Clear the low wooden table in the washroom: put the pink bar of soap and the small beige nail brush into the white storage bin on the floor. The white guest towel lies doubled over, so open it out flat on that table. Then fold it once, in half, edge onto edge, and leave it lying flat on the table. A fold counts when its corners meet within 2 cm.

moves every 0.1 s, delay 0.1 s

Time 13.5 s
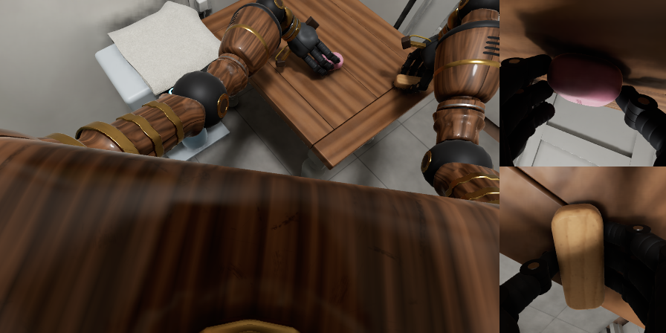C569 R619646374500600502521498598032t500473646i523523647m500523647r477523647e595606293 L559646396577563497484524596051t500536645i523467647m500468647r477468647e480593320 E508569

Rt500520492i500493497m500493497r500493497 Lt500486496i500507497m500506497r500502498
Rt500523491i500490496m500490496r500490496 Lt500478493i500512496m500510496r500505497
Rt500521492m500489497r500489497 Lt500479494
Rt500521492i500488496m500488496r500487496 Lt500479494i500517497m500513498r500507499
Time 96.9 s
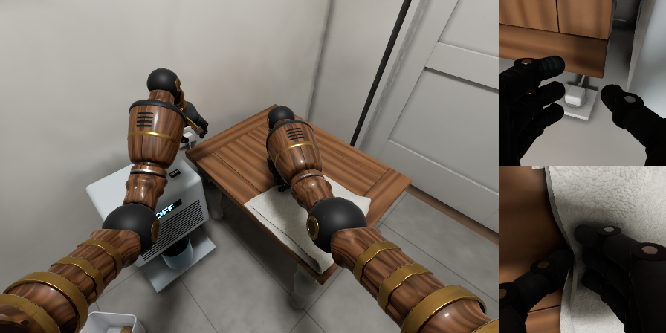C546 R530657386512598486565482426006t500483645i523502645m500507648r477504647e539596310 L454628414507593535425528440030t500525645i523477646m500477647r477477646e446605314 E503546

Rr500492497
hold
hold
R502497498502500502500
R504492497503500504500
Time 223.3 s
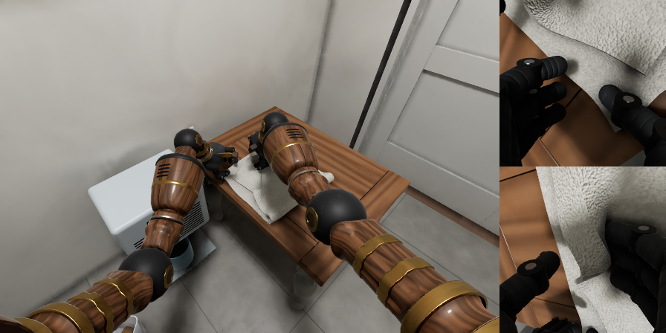C546 R508656420481588543551546427045t500471645i523527647m500534646r477531645e539592312 L482658408539582542481552417026t500523645i523479646m500479646r477479646e452620299 E503546

R500500501m500499501
R500497500499500500500m500497501r500509502
R500493499498499500500m500495500r500507502
R501484495496497500500m500495500r500504502
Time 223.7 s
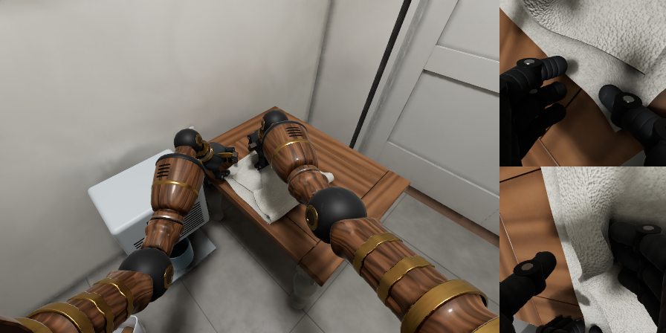C546 R508654420481589542551546427050t500468645i523530647m500536647r477539647e538591313 L482658408539582542481552417026t500523645i523479646m500479646r477479646e452620299 E503546

R502478489494495501500m500495500r500500501
R503479480493494503500m500497500r500491500
R504483472493493505500r500489499
R504486466493492507500 L500501499
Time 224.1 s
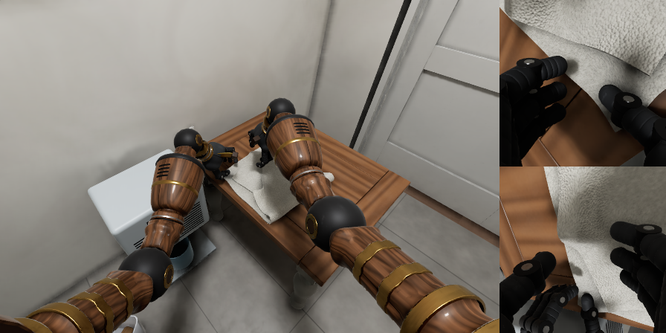C546 R509646413475591533555541427045t500468645i523531647m500531647r477538648e539595311 L482658408539582542481552417026t500523645i523479646m500479646r477479646e452620299 E503546

R505488459494490510500r500495499 L500497499
R506492453495489513500 L500492498
R507497449496490513500 L502485495t500504501
R506501448496491512500 L506481492t500499499
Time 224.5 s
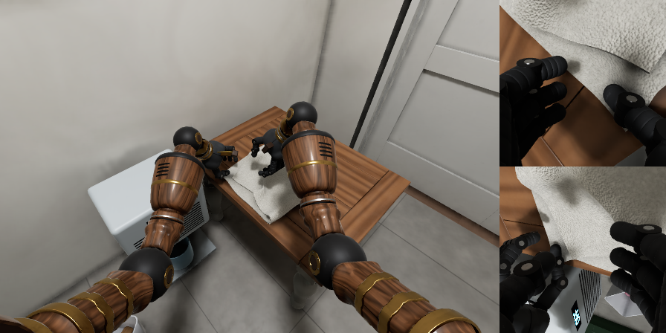C546 R511641394457588521558545432045t500468645i523531647m500531647r477531647e541610300 L482656407539582542481552416031t500528646i523479646m500479646r477479646e452620298 E503546

R505506451496492511500 L509484488t500496499
R505511458496494509500 L512490486t500495498
R504513467497496506500 L512497485t500496499
R502512476498498504500 L511501487
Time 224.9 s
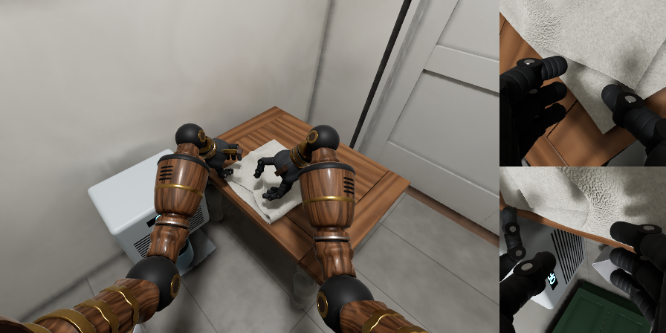C546 R513645374444582513558550436045t500468645i523531647m500531647r477531647e545624287 L487650402539582542481552417028t500525645i523479646m500479646r477479646e456622295 E503546

R501510486498499503500 L508503490
R501507493 L505502494
hold
R500501499
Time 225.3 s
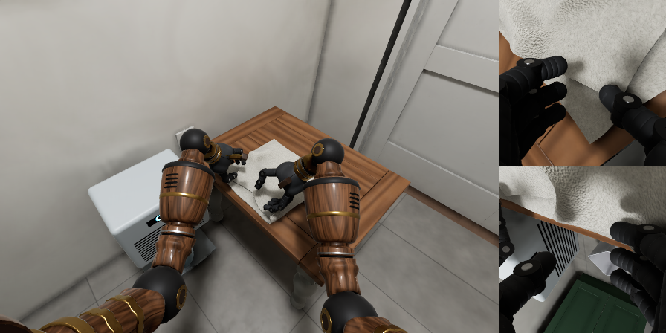C546 R514648368441580511557551436045t500468645i523531647m500531647r477531647e546628281 L490651398539582542481552417026t500523645i523479646m500479646r477479646e459625291 E503546

R500500500 L500500500
hold
R499501500 L500502500
R498507502 L502506500
